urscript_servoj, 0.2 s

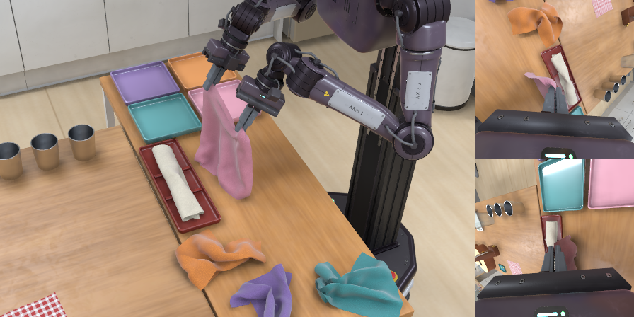R joints -8 21 -24 132 -17 -89 -41, 423 -122 211, 50 0 -86, -86 1 -50, 2. L joints 1 19 -32 128 -33 -94 -50, 420 73 214, 51 1 -86, 75 -49 44, 2. Torso joints 791. Base. Camera 1023 1300 1339, -33 -67 -67, -91 42 3
servoj([-0.1386, 0.3660, -0.4152, 2.2963, -0.2979, -1.5489, -0.7204]) # right
rq_move(251) # right
servoj([0.0099, 0.3263, -0.5544, 2.2304, -0.5764, -1.6324, -0.8722]) # left
rq_move(251) # left
set_torso([0.791])
set_base([0.000, 0.000, 0.0000])

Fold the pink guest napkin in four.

servoj([-0.2015, 0.3924, -0.3911, 2.3255, -0.2973, -1.5328, -0.7253]) # right
rq_move(255) # right
servoj([0.0068, 0.3368, -0.6073, 2.2285, -0.5606, -1.6458, -0.8079]) # left
rq_move(248) # left
